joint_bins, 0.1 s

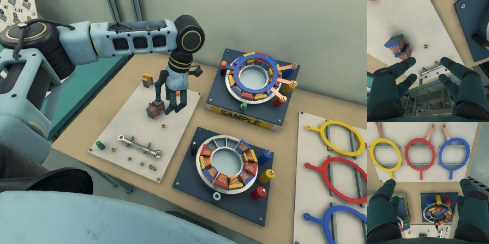R joints 133 74 -119 112 -75 98 36, 414 -340 1131, 0 0 -100, -100 0 0, 112, tips 19 -66 131, 19 66 131, -19 66 131, -19 -66 131. L joints 89 42 -92 98 95 -105 109, 431 207 1017, -26 20 -95, -61 -79 0, 43, tips 19 30 131, 19 -29 131, -19 -30 131, -19 30 131. Torso joints 759. Base. Camera 119 26 1446, 51 21 -83, 38 -93 0

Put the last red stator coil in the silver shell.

128 128 128 128 128 128 128 255 128 128 128 128 128 128 128 128 128 128 128 128 127 132 128 123 131 126 133 101 128 128 128 128 128 128 128 128 128 128 128 128 128 128 128 128
